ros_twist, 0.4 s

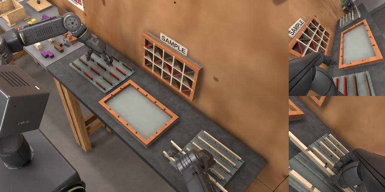R 498 -254 48, 0 0 -100, 100 2 0, 2, tips 13 33 105, 18 48 104, 4 46 102, -9 33 55, -17 33 50. L 528 329 143, 0 0 -100, -50 86 0, 81, tips 13 11 103, 20 -89 104, 6 -90 105, -8 -33 56, -18 -33 50. Base. Camera 41 -435 995, 45 45 -78, 71 -70 0

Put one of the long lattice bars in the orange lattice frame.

right_twist: {linear: {x: 0.037, y: 0.206, z: 0.039}, angular: {x: 0.06, y: -0.09, z: 0.05}}
right_gripper: {position: 0.000}
right_thumb: {thumb_x: 0.000, thumb_y: 0.000, thumb_z: 0.000}
right_index: {index_x: 0.000, index_y: 0.000, index_z: 0.000}
right_middle: {middle_x: 0.000, middle_y: 0.000, middle_z: 0.000}
right_ring: {ring_x: 0.000, ring_y: 0.000, ring_z: 0.000}
right_little: {little_x: 0.000, little_y: 0.000, little_z: 0.000}
left_twist: {linear: {x: 0.000, y: 0.001, z: 0.000}, angular: {x: 0.00, y: 0.00, z: 0.00}}
left_gripper: {position: 0.081}
left_thumb: {thumb_x: 0.000, thumb_y: 0.000, thumb_z: 0.000}
left_index: {index_x: 0.000, index_y: 0.000, index_z: 0.000}
left_middle: {middle_x: 0.000, middle_y: 0.000, middle_z: 0.000}
left_ring: {ring_x: 0.000, ring_y: 0.000, ring_z: 0.000}
left_little: {little_x: 0.000, little_y: 0.000, little_z: 0.000}
cmd_vel: {linear: {x: 0.000, y: 0.000}, angular: {z: 0.000}}
